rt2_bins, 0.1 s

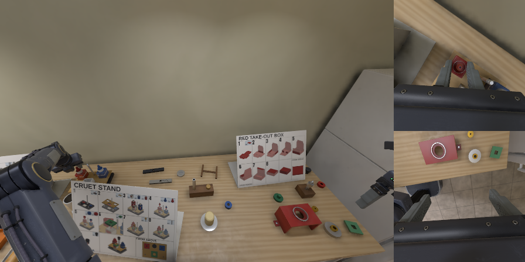R 253 -534 339, 0 0 -100, 0 -100 0, 110. L 564 650 126, 39 25 -88, 56 -83 1, 27. Base. Camera 60 0 743, 80 -1 -60, -1 -100 0

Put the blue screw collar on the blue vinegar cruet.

0 128 128 128 128 128 128 0 128 126 144 127 130 128 193 128 128 128
